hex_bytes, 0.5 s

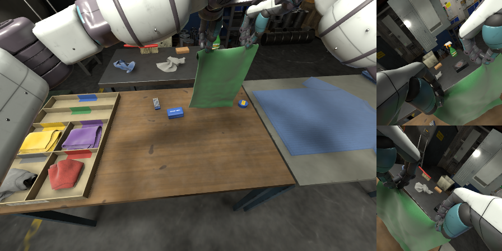R 243 231 627, -4 99 15, -42 -15 89, 0, tips 23 54 151, 30 73 154, 6 69 153. L 73 230 580, -3 99 15, 9 15 -98, 0, tips 23 -52 151, 30 -74 154, 5 -72 153. Base. Head -6 50. Camera 1408, 0 77 64, 100 0 0

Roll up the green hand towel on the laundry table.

89143CAC68C8826803FFF800800800800800800800800800889BB3ACF731819801FFF800800800800800800800800800800800800800800
